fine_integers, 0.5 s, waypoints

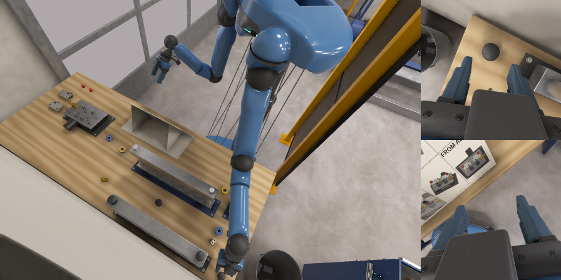R 461 -254 1031, 47 17 -87, 33 -94 0, 70. L 302 787 888, 16 30 -94, 89 -45 0, 52. Base. Camera 447 753 1884, -20 -51 -84, -97 23 9
46150,-25425,103095,-29098,-4972,-7820,7042,30161,78665,88760,-24952,-15330,-4427,5239,0,0,0

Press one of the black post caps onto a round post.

46144,-25417,103068,-29097,-4968,-7810,7042,31158,80784,83600,-25033,-15228,-4431,5239,5,1,-2
